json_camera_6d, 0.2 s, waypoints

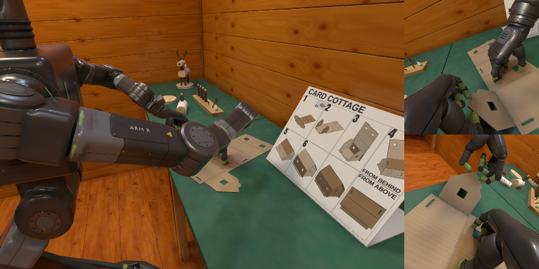R 52 86 924, -4 92 38, -61 -33 72, 49, tips 14 3 124, 15 91 126, 6 43 74, -10 40 66, -21 39 60. L -84 14 954, 20 95 25, -79 30 -54, 15, tips 18 -26 106, 17 -69 108, 6 -43 74, -10 -40 66, -22 -39 60. Base. Camera 503, -4 -90 -44
{"right": {"position": [0.052, 0.086, 0.924], "rotation": [-0.792, 0.206, -0.575, -0.610, -0.325, 0.723], "gripper": 0.049, "thumb": [0.014, 0.003, 0.124], "index": [0.015, 0.091, 0.126], "middle": [0.006, 0.043, 0.074], "ring": [-0.010, 0.040, 0.066], "little": [-0.021, 0.039, 0.060]}, "left": {"position": [-0.084, 0.014, 0.954], "rotation": [0.582, 0.086, -0.808, -0.788, 0.305, -0.535], "gripper": 0.015, "thumb": [0.018, -0.026, 0.106], "index": [0.017, -0.069, 0.108], "middle": [0.006, -0.043, 0.074], "ring": [-0.010, -0.040, 0.066], "little": [-0.022, -0.039, 0.060]}, "base": [0.000, 0.000, 0.000]}

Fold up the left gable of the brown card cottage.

{"right": {"position": [0.051, 0.093, 0.926], "rotation": [-0.793, 0.198, -0.576, -0.607, -0.327, 0.724], "gripper": 0.033, "thumb": [0.017, 0.009, 0.125], "index": [0.015, 0.091, 0.126], "middle": [0.007, 0.043, 0.074], "ring": [-0.010, 0.040, 0.067], "little": [-0.021, 0.039, 0.060]}, "left": {"position": [-0.068, 0.014, 0.930], "rotation": [0.577, 0.085, -0.812, -0.792, 0.299, -0.532], "gripper": 0.015, "thumb": [0.017, -0.026, 0.106], "index": [0.017, -0.068, 0.108], "middle": [0.006, -0.043, 0.075], "ring": [-0.010, -0.040, 0.066], "little": [-0.021, -0.039, 0.060]}, "base": [0.000, 0.000, 0.000]}
